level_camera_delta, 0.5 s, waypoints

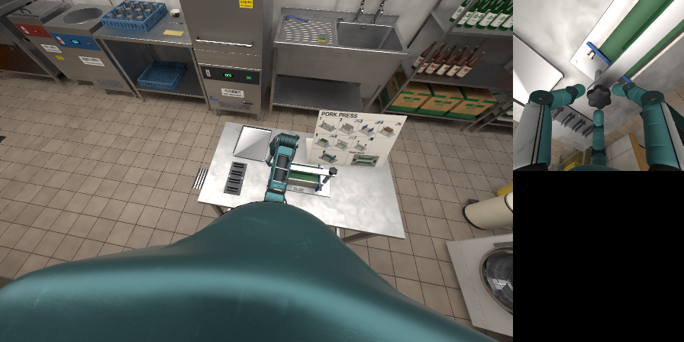R 103 720 451, 0 100 0, 3 0 -100, 48, tips 0 -32 152, 29 16 153, -28 16 152. Base. Camera 865, 0 88 48, 100 0 0

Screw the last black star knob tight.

R500500501500381500501t500500500i500500500m501499500 B500500500
